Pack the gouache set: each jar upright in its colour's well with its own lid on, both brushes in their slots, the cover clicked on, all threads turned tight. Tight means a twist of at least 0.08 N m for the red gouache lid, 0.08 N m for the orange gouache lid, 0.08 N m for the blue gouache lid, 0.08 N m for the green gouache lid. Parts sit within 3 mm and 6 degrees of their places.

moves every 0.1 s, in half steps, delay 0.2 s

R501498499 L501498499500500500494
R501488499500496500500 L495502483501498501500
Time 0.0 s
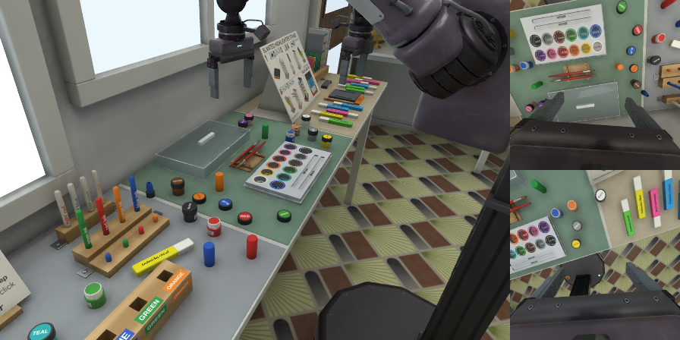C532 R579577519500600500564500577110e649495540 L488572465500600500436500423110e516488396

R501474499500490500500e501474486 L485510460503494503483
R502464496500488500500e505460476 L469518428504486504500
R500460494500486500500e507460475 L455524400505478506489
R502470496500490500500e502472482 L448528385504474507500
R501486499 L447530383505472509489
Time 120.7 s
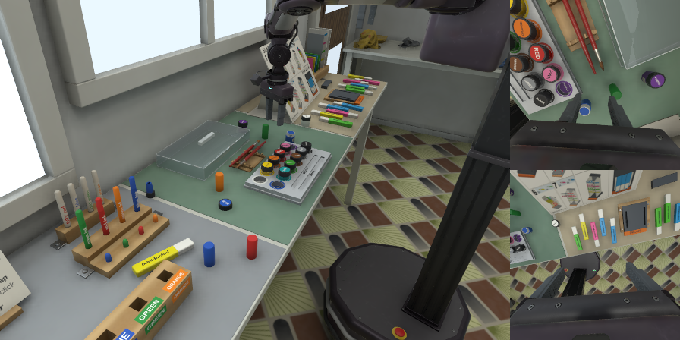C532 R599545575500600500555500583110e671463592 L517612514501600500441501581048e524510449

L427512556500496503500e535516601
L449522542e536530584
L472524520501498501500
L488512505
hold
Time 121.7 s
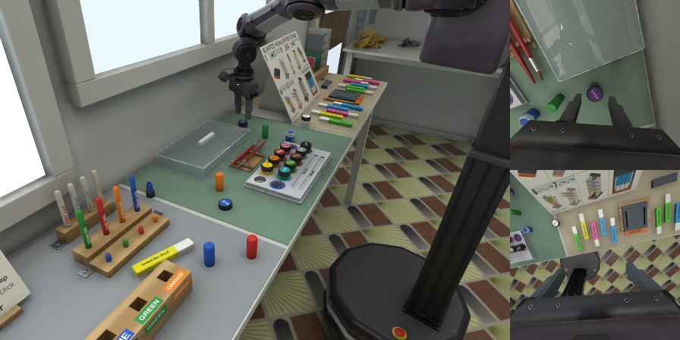C532 R600545575500600500555500583110e672463591 L494617533500600500438500578048e532516477

L503534494
L502520496
hold
L503498497
L504498496500500500481
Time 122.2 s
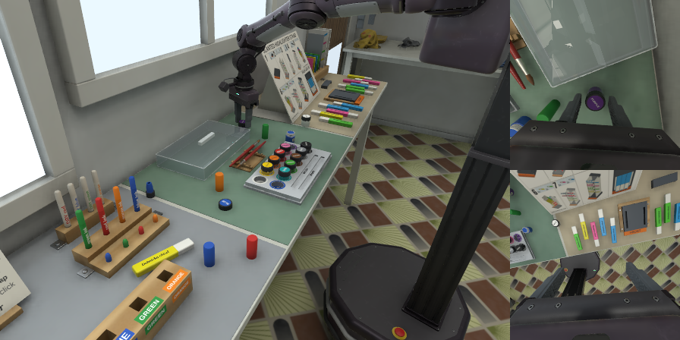C532 R600545575500600500555500583110e672463591 L494625533500600500438500578048e535521479

hold
hold
hold
hold
hold
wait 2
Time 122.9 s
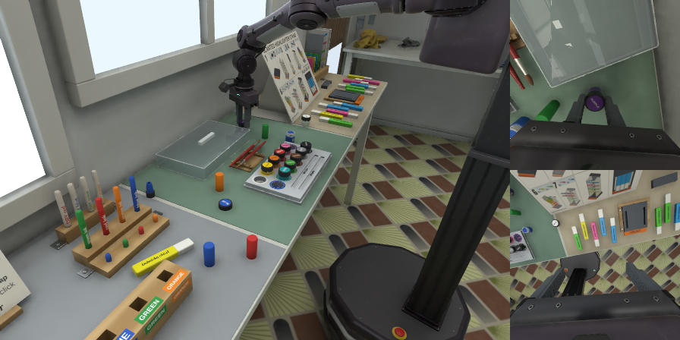C532 R600545575500600500555500583110e672463591 L494625533500600500438500578034e535521479

hold
hold
L503496494
L505496493
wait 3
L503446497
L503398497
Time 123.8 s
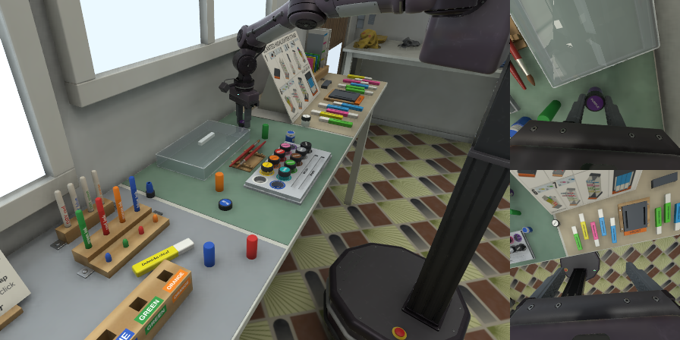C532 R600545575500600500555500583110e672463591 L494625533500600500438500578034e534521478

L502400496
L510436488
L538470465500506500500
L568492438500514500500
L583500422500520500500
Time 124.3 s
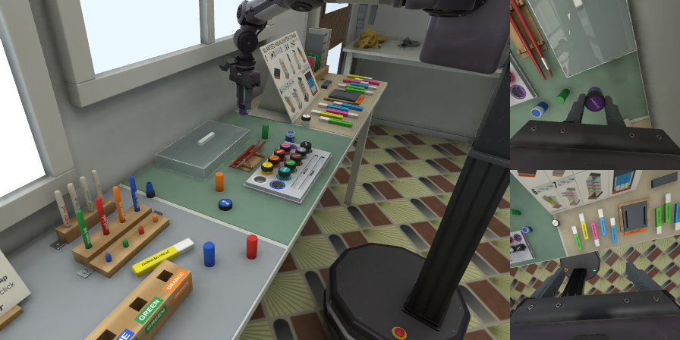C532 R600545575500600500555500583110e672463591 L495607532500600500438500578034e529510471

L588500419500524500500
L590500420499524499500
L588502422499524499500e497494429
L585508424499522499500e503496435
L581514431500520497500e504504445
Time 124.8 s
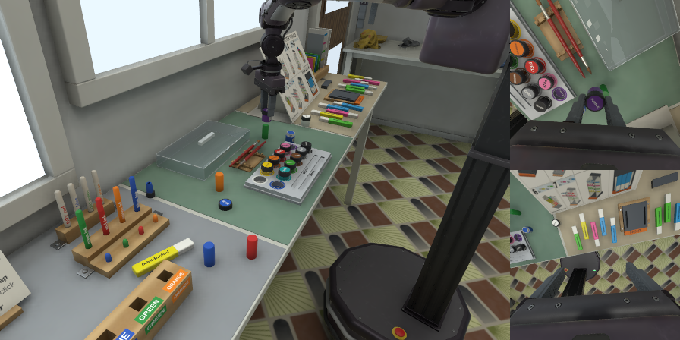C532 R600545575500600500555500583110e672463591 L516606512499600500453499588034e524507445

L556524451499514499500e504520466
L528530474500508500500e502520487
L510522491e500512497
hold
hold
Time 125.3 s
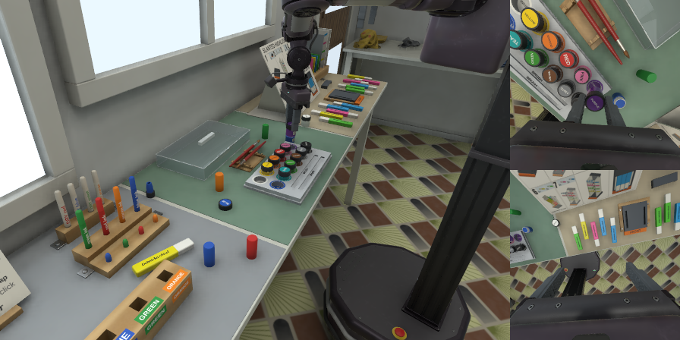C532 R600545575500600500555500583110e672463591 L533611497500600500468500595034e525509432

hold
hold
hold
L501500501
L500500503
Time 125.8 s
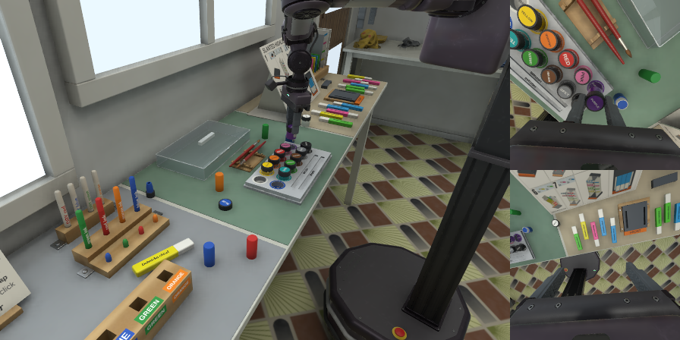C532 R600545575500600500555500583110e672463591 L533612497500600500468500595034e525509432

hold
hold
hold
L504526499
L504554499500502500500
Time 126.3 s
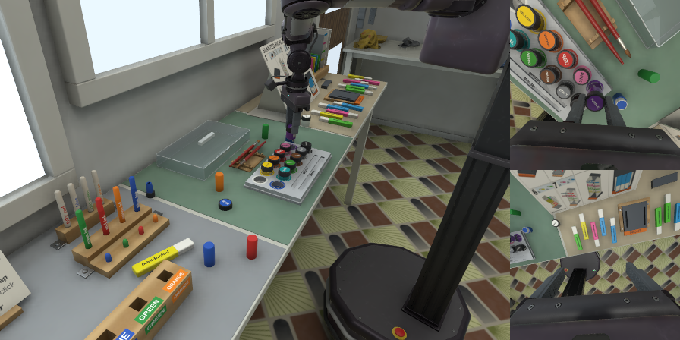C532 R599545575500600500555500583110e672463591 L533613498500600500468500595034e525509432

L503556500
L500540500500500500510
L501520499500500500507
hold
hold
